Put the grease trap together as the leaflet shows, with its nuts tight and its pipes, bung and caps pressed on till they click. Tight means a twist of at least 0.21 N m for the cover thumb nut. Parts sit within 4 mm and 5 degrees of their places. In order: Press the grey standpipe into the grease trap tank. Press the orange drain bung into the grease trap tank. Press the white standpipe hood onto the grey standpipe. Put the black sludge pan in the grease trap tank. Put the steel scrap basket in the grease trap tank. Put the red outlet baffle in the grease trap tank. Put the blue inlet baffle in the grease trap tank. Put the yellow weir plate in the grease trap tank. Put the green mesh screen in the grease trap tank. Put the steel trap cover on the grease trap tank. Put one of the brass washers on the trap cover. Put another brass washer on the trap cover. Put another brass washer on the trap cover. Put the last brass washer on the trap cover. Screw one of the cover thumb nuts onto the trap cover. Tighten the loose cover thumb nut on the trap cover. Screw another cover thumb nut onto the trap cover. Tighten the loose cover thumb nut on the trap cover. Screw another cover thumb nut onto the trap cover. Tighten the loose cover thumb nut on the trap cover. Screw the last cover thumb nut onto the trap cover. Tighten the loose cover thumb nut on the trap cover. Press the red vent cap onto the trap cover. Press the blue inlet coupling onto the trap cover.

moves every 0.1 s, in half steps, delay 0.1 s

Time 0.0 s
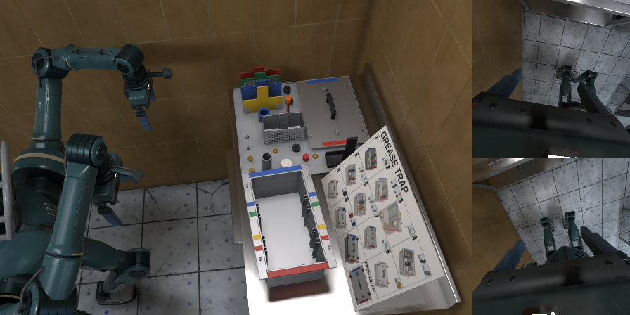C556 R418709363500600501502501400110e400688298 L421727448500600500502500400110e352691470

hold
R500498500 L500498500
R500490500e500490500 L500490500e500490500
R500480500e500478500 L500480500e500480500
R498470501e500470500 L500470500e500470500
R500462500e500464500 L500464500e500464500
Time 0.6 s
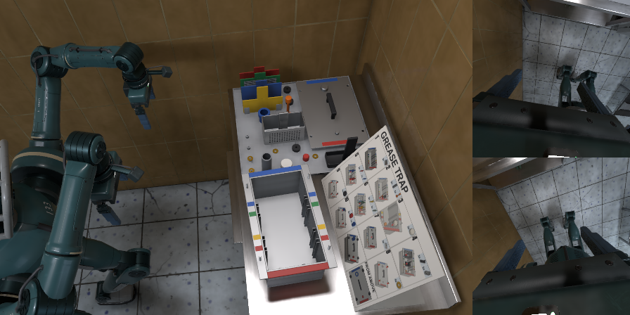C556 R418706363500600501502501400110e400685298 L421724448500600500502500400110e352689470

R500454500e499458503 L500454500e499458498
R500452500e497456504 L500450500e501456497
R500452500e497456504 L500452500e501456497
R500458500e500460500 L500460500e500458500
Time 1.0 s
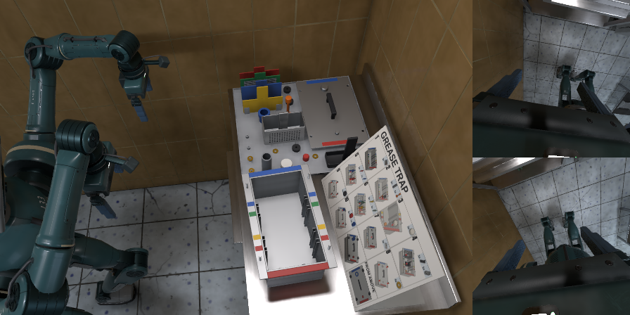C556 R418697363500600501502501400110e400677299 L421715448500600500502500400110e352680470

R500462500e502460499 L500462500e500460500
R500460500e500460500 L500460500e500460500
R500462500e500460500 L500462500e500462500
R500460500e500460500 L500460500e500460500
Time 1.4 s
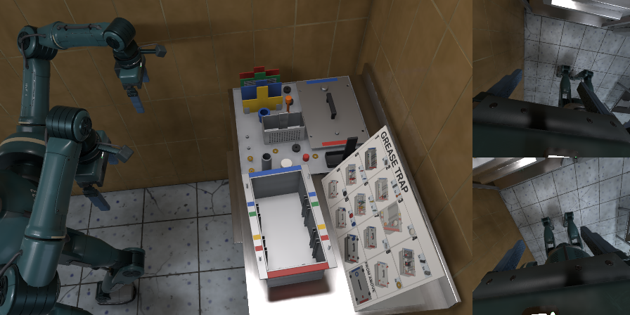C556 R418687363500600501502501400110e400667299 L421705448500600500502500400110e352671470

R500462500e502460499 L500462500e500460500
R500460500e500460500 L500460500e500460500
R500462500e500462500 L500462500e500462500
R500462500e500462500 L500462500e500462500
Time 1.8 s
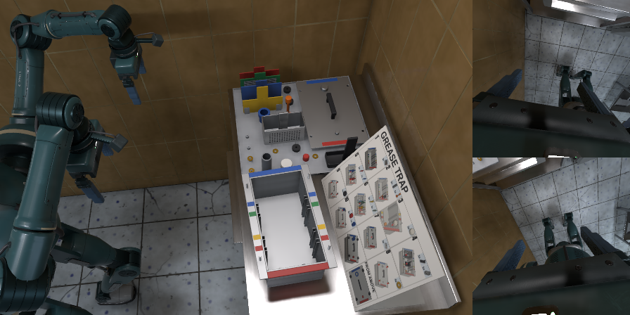C556 R418678363500600501502501400110e400659299 L421697448500600500502500400110e352662470

R500460500e500460500 L500460500e500460500
R500458500e500458500 L500458500e500460500
R500460500e500460500 L500458500e500460500
R500460500e500460500 L500460500e500460500
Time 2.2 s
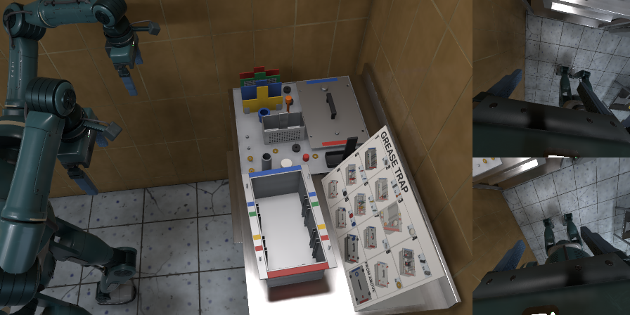C556 R418670363500600501502501400110e399650299 L421688448500600500502500400110e353653470

R500462500e500462500 L500462500e500460500
R500462500e502462499 L500464500e498462501
R500460500e500460500 L500460500e500460500
R500460500e500458500 L500460500e500460500
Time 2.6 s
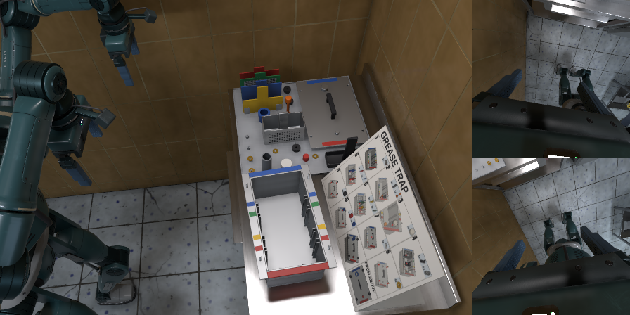C556 R418661363500600501502501400110e400641299 L421679448500600500502500400110e352644470

R500462500e500460500 L500460500e500460500
R500464500e501462497 L500464500e499462503
R500468500e504462495 L500470500e500464504
R500478500e504470494 L500478500e500470504
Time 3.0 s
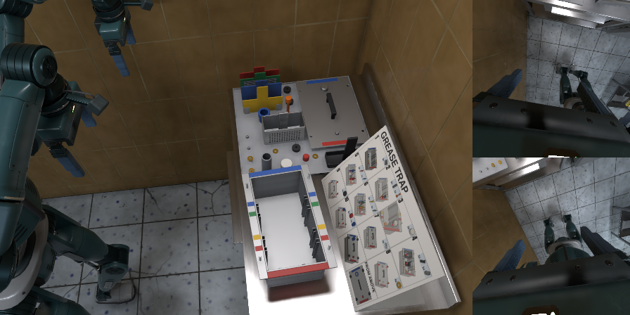C556 R418652363500600501502501400110e400632299 L421670448500600500502500400110e352635470

R500488500e501484497 L500488500e498484501
hold
hold
hold
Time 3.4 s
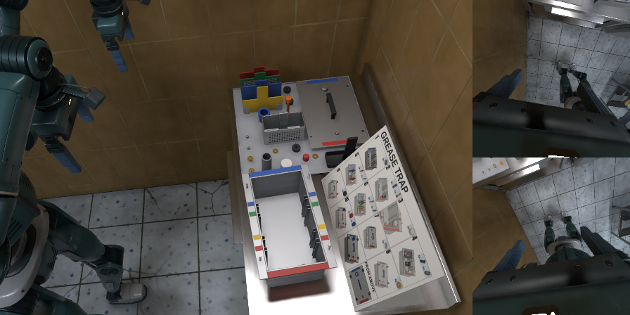C556 R418649363500600501502501400110e400628298 L421667447500600500502500400110e352632470

R500498500
hold
B501501498
B506505489
B514511477
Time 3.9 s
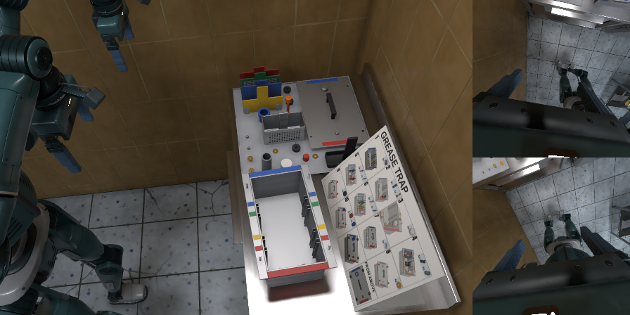C556 R418649362500600501502501400110e400628298 L422667447500600500502500400110e353631470

B522516464
B529521453
B535525444
B539529437
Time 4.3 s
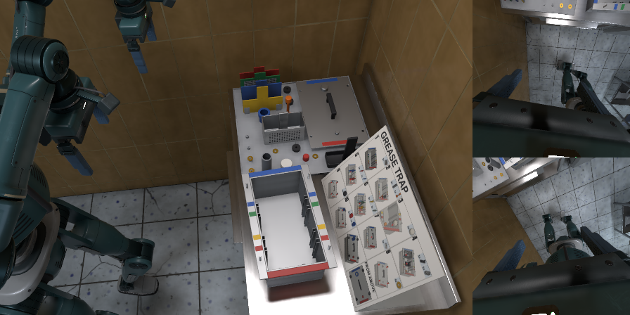C556 R427649360500600501492501400110e403628298 L439667444500600500491500400110e373631474

B542530432
B545532427
B546532426
B545531428
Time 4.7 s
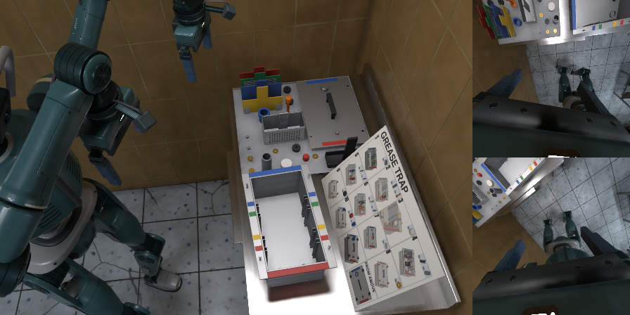C556 R445649353500600501471501404110e408628297 L474667433500600500471500404110e416631475

B542529432
B538527438
B533524446
B527520456
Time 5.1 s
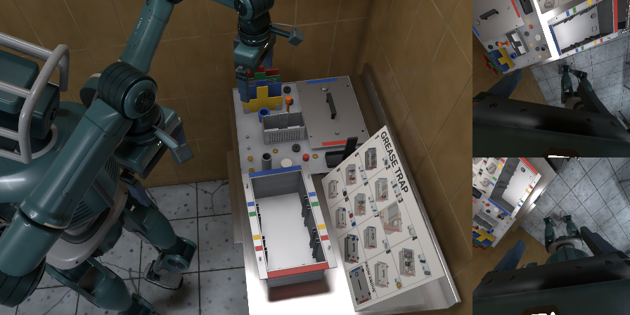C556 R462649341500600501452501412110e414628294 L507667413500600500452500412110e458631467

B520515467
B512509479
B505503491
hold
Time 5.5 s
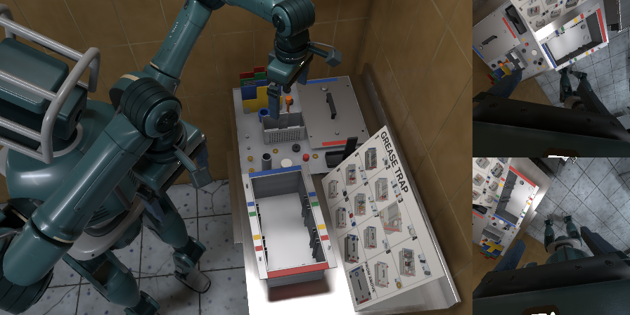C556 R469649334500600501443501418110e416628292 L522668401500600500443500418110e479631460

hold
hold
hold
hold
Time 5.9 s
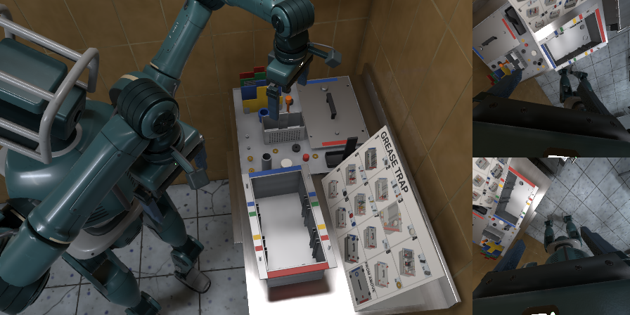C556 R469649334500600501443501418110e416628292 L521667400500600500443500418110e479631459

hold
hold
L499514503500496500460
L500534504500492500460
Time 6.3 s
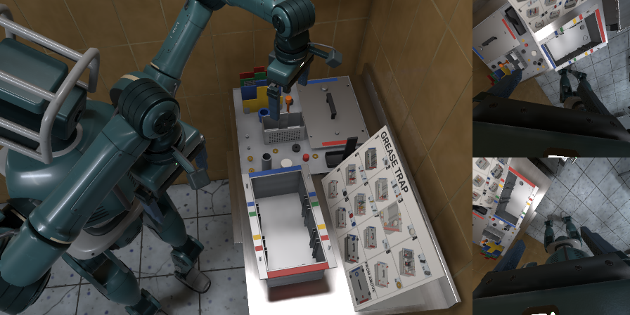C556 R469649334500600501443501418110e416628292 L521667400500600500443500418109e479631459

L499562507500486500460
L497584511500480500460
L496598513500476500461
L496604513500476500500
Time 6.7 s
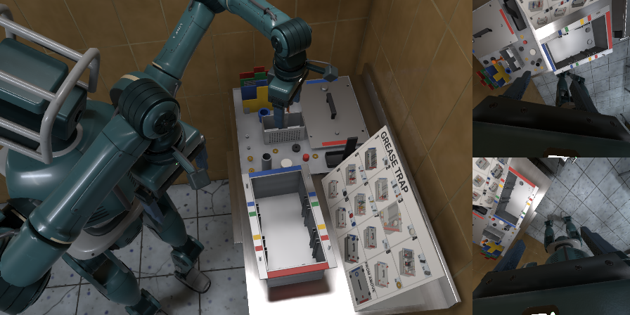C556 R469649334500600501443501418110e416628292 L521683402500600500453500412073e480637464

L496606513500474500500
L495602516500472500500
L493590517500468500500
L494572519500464500500
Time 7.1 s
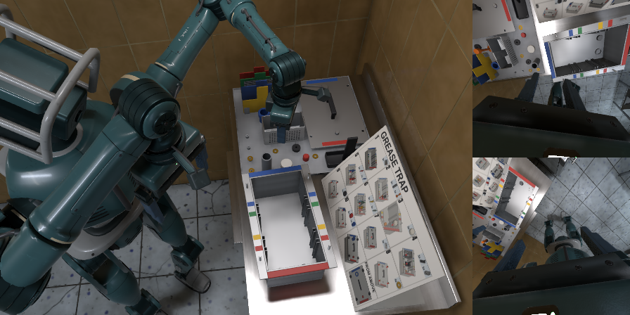C556 R469649334500600501443501418110e416628292 L519706405500600500473500404048e482647470

L494548519500464500500
L492534520500462500500
L492528520500462500500
L492528520500464500500
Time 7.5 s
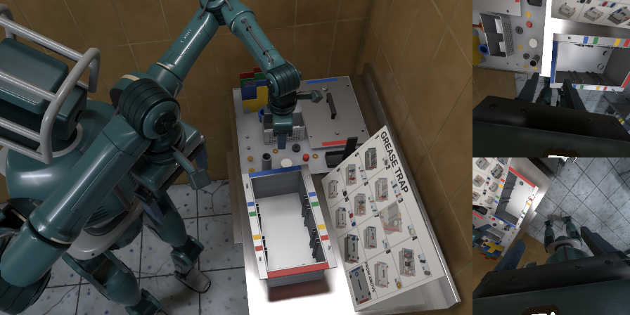C556 R469649334500600501443501418110e416628292 L518716409500600500501500400048e482653474

L492528520500464500500
L492528520500462500500
L494528519500462500500
L492528520502462499500
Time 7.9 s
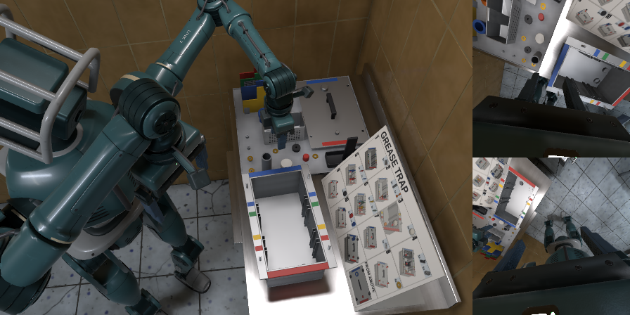C556 R469649334500600501443501418110e416628292 L516722414500600499529499404048e479657478

L492528520502464499500
L494528519500464500500
L494528519500462500500
L492528520500462500500
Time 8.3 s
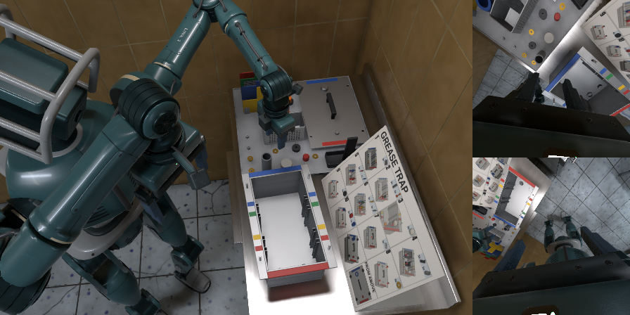C556 R469649334500600501443501418110e416628292 L514729418500600500555500416048e476654479

L491528518500464500500
L491528518500464500500
L494528519499464498500
L494528519499462498500
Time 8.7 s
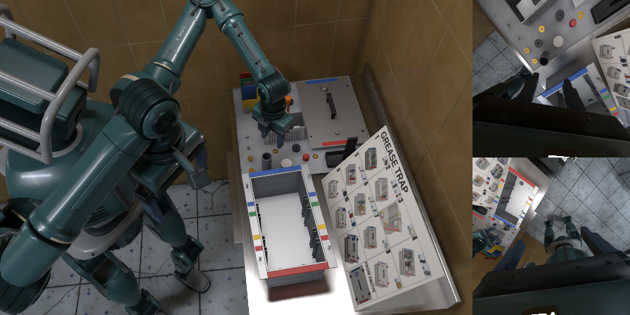C556 R469649334500600501443501418110e416628292 L512735422500600500576500435048e473651479

L491526518500462500500
L492528520500464500500
L494528519500464500500
L494528519500464500500
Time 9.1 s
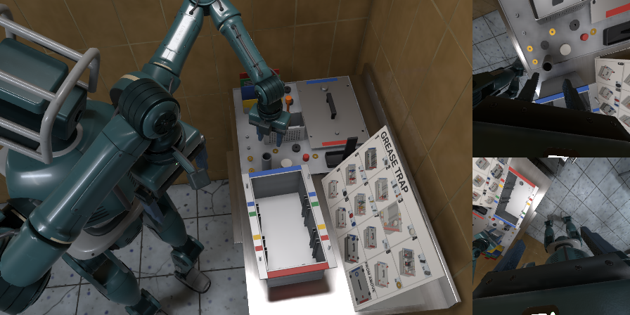C556 R469649334500600501443501418110e416628292 L511741426500600500590500456048e472649479

L492528520500462500500
L491528518500462500500
L491528518502464499500
L492528520502464499500
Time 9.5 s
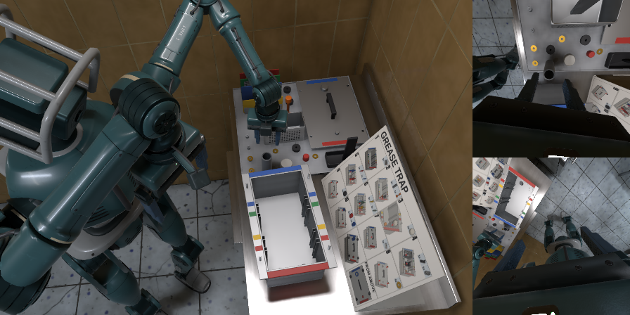C556 R469649334500600501443501418110e416628292 L509748430500600500599500487048e472648479

L495524516500468500500
L496520513500474500500
L496514509500482500500
L498508505500488500500
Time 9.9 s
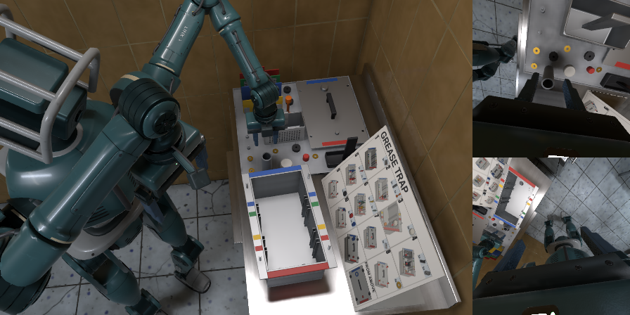C556 R469649334500600501443501418110e416628292 L508753433500600500600500510048e472648478

L499504503
L499502503500498500500
hold
hold
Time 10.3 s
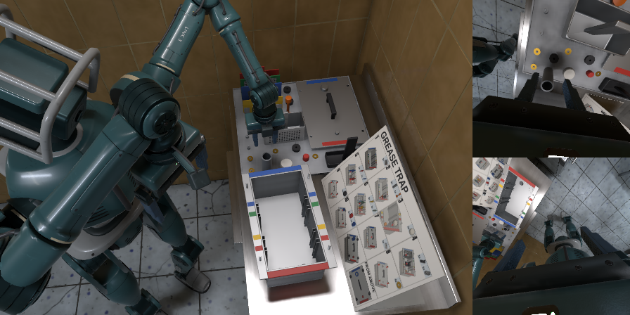C556 R469649334500600501443501418110e416628292 L508754434500600500599500514048e472648478

hold
L502510486
L502520474499500498500
L502536465
L502546461
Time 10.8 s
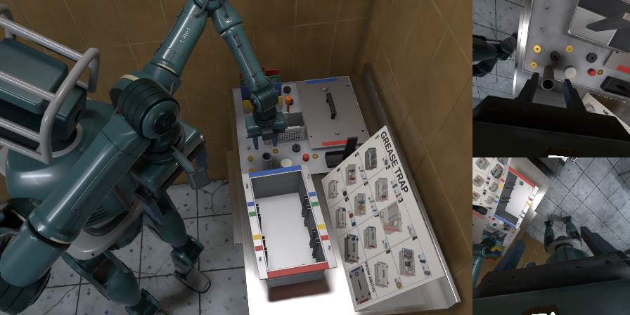C556 R469649334500600501443501418110e416628292 L508756431500600500599500514048e475651478

L501542472
L502528490
L500516500
L498508501
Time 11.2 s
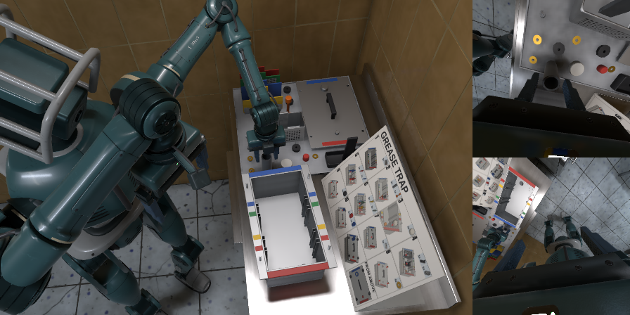C556 R469649334500600501443501418110e416628292 L508764426500600500599500514048e480663479

hold
hold
L500500500498500501460
L500500500498500501460
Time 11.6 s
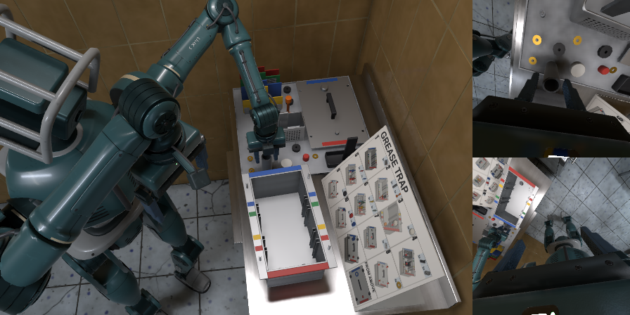C556 R469649334500600501443501418110e416628292 L508765426500600500599500514048e481664479

L500500500500500500460
L502500499500500500461
hold
L500500500
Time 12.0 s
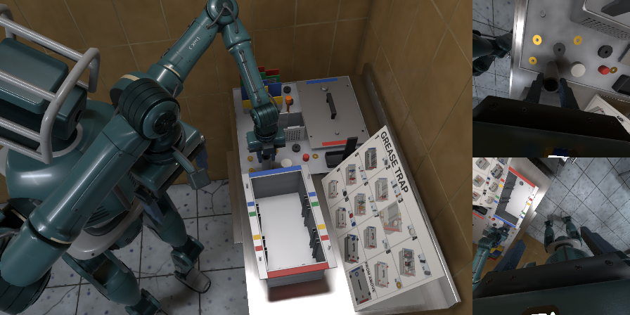C556 R469649334500600501443501418110e416628292 L508765426500600499599500514031e481663479

hold
L500492500
L500486500
L500484500
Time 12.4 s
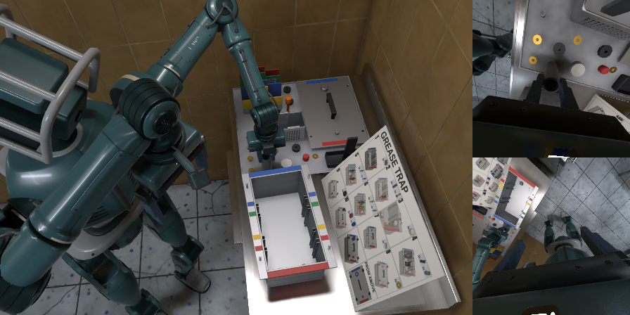C556 R469649334500600501443501418110e416628292 L508764426500600499599500514031e480663479

L500486500
L500490500
L500494500
hold
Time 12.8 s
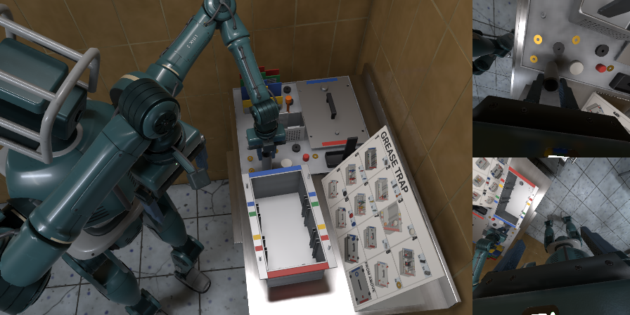C556 R469649334500600501443501418110e416628292 L508762426500600499599500514031e479660479

hold
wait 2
Le494518510
Le489530517
L501500502e488528515
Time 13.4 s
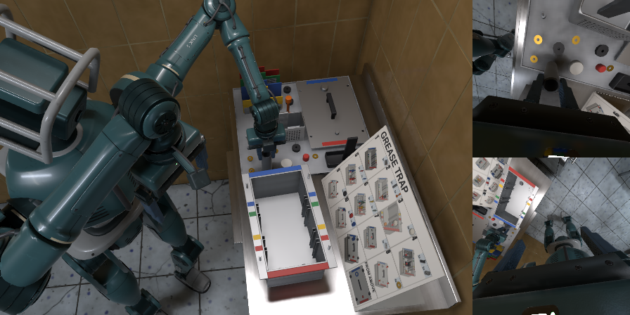C556 R469649334500600501443501418110e416628292 L508762426500600499599500514031e479662480

Le490526512
Le490524512
Le490522512
L498500501e491520509
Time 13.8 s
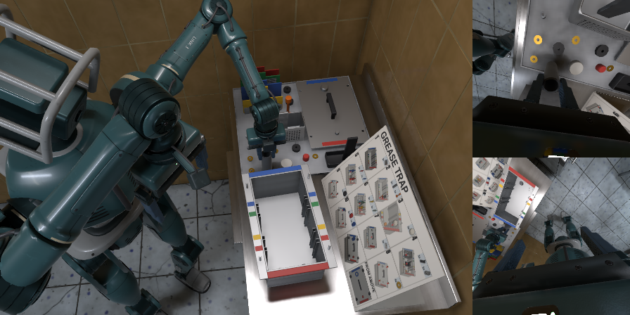C556 R469649334500600501443501418110e416628292 L508761426500600499599500514031e476667483

Le491518509
Le491520509
hold
L500502500e496516505
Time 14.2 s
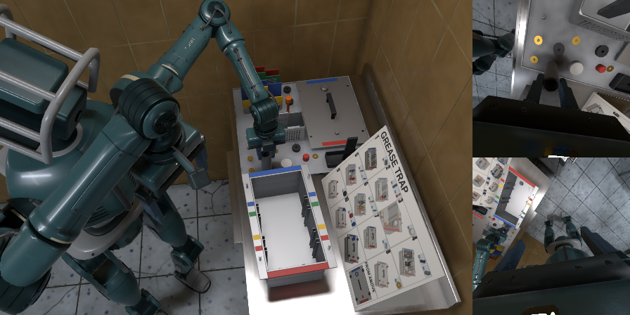C556 R469649334500600501443501418110e416628292 L508761426500600499599500513031e474672485

Le494522505
Le494518505
L497500499500498500500e494514505
Le494518505
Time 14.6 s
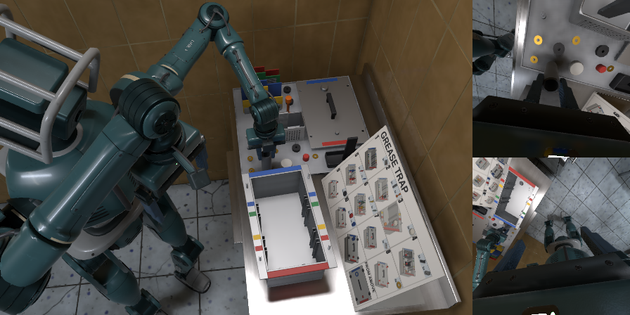C556 R469649334500600501443501418110e416628292 L508762426500600499599500513031e473675486

Le494518505
Le494514505
L500492500498500501500
L499476498498502501500
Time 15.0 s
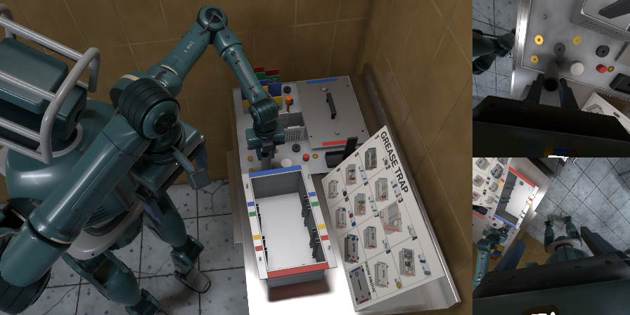C556 R469649334500600501443501418110e416628292 L508761426501600499599499514031e472679487

L503450492500510500500e490504507
L503422480500520500500e495508503
L506404472500528500500e506506495
L507400470500532500500e520506490
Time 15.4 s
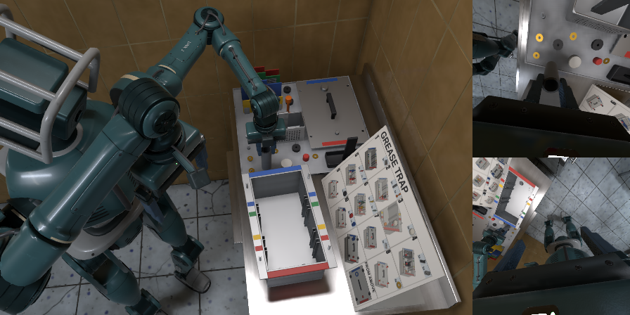C556 R469649334500600501443501418110e416628292 L509751424501600499600499506031e470680488

L508410467501534502500
L509428466501538502500
L510454463500540500500
L512478462500538500500
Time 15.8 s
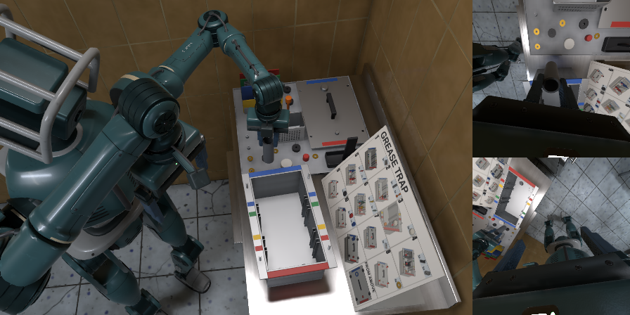C556 R469649334500600501443501418110e416628292 L510731417500600499598500480031e476681485

L510490463500538500500
L511496465500538500500
L511498465499538498500
L509500464499538498500
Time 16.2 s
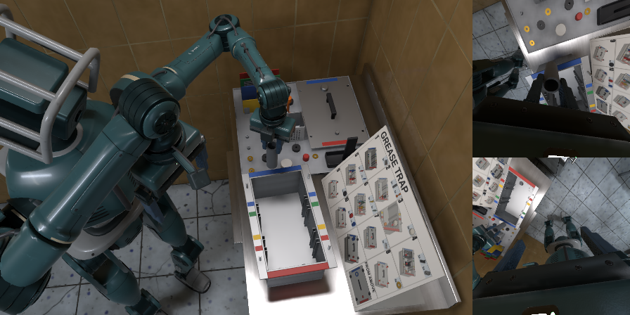C556 R469649334500600501443501418110e416628292 L513728409500600499588500453031e484681479

L509500464499538498500
L510500463500538500500
L511500465500538500500
L511500465500538500500
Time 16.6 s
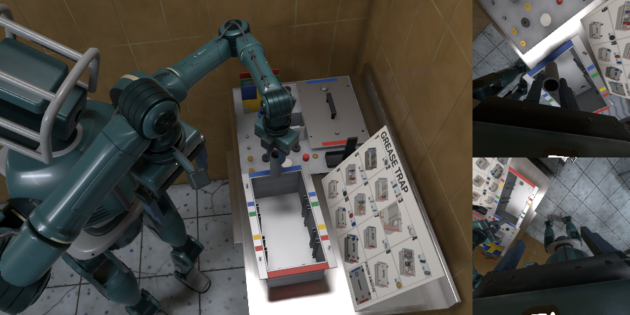C556 R469649334500600501443501418110e416628292 L515728401500600499571499429031e491681473

L509498464500538500500
Re500500500 L509498464500538500500e525492469
L509498464499538498500
L510498463499538498500
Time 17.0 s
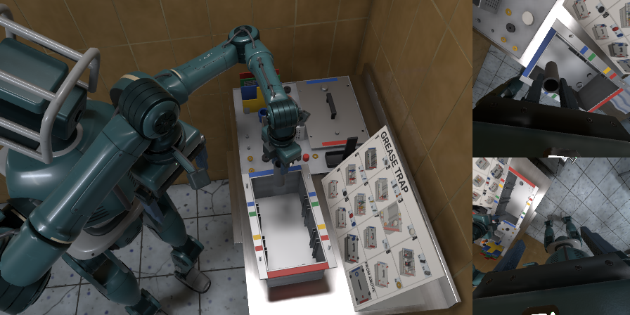C556 R469649334500600501443501418110e416628292 L517728393500600500547500412031e497681466

L509500466500538500500
L511500465500538500500
L511498465500536500500
L509498466500536500500
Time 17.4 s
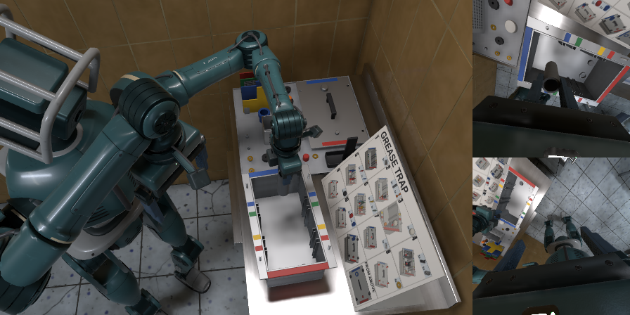C556 R469649334500600501443501418110e416628292 L519728385500600499519499402031e502680459

L509500464499538498500
L509500464499538498500
L510498463500538500500
L511498465500538500500
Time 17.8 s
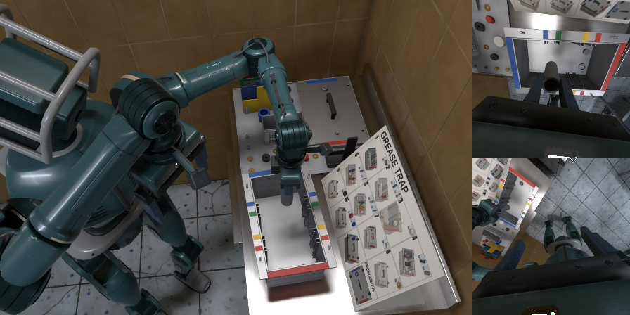C556 R469649334500600501443501418110e416628292 L521728377500600499491499400031e506680452

L509500466500538500500e513496469
L509500466500538500500e511492469
L510498463500538500500
L510498463500538500500
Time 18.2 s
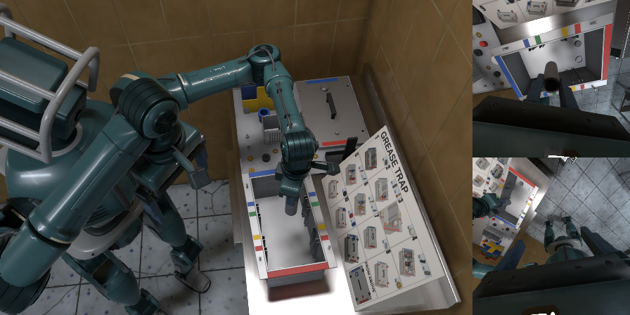C556 R469649334500600501443501418110e416628292 L523727369500600500462500408031e509680444

L509498464499538498500
L509500466499538498500
L509498466500538500500
L510498463500538500500
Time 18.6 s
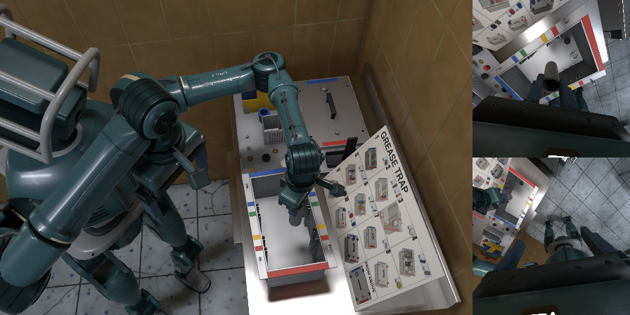C556 R469649334500600501443501418110e416628292 L525727362500600500437500423031e511680436

L510500463500538500500
L509500466500538500500
L509498466499538498500
L510498463499538498500
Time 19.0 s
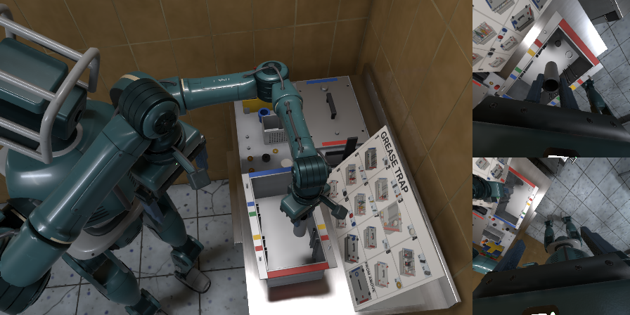C556 R469649334500600501443501418110e416628292 L527727354499600500417500444031e513680428

L510500463500536500500e501492468
L509500466500538500500
L509498469500534500500
L509498473500528500500
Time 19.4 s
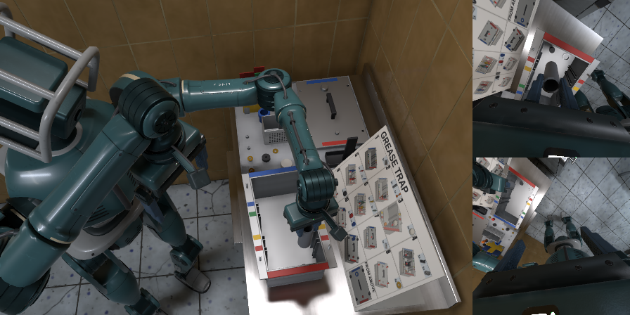C556 R469649334500600501443501418110e416627292 L529727346500600500404500471031e514679420

L506502481497520499500
L502508490497512499500
L500510496
L500508500
